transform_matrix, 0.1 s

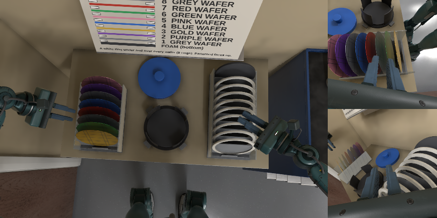R 455 -215 1056, 55 79 -28, 75 -61 -24, 16. L 435 340 1050, -6 -65 -76, -96 26 -15, 16. Base. Camera 309 29 1957, 17 1 -98, 6 -100 0
right matrix: 0.358 0.754 0.551 0.455 0.084 -0.613 0.785 -0.215 0.930 -0.235 -0.283 1.056; gripper: 0.016
left matrix: -0.290 -0.955 -0.059 0.435 -0.719 0.258 -0.646 0.340 0.632 -0.145 -0.761 1.050; gripper: 0.016
base: 0.000 0.000 0.000

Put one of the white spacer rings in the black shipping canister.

right matrix: 0.203 0.909 0.365 0.419 0.356 -0.416 0.837 -0.263 0.912 -0.040 -0.408 1.039
left matrix: -0.141 -0.989 -0.040 0.435 -0.723 0.130 -0.678 0.351 0.676 -0.067 -0.734 1.030
